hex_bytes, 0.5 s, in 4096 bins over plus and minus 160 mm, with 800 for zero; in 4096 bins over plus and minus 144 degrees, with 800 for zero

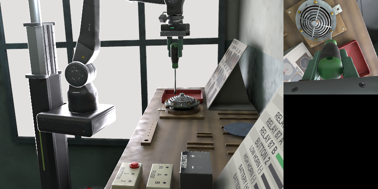R 132 143 1296, 0 100 0, -85 0 53, 31. Base. Camera 378, -1 23 97, 100 4 0

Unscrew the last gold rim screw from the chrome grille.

8178287EE7FE800B00CE2800800800
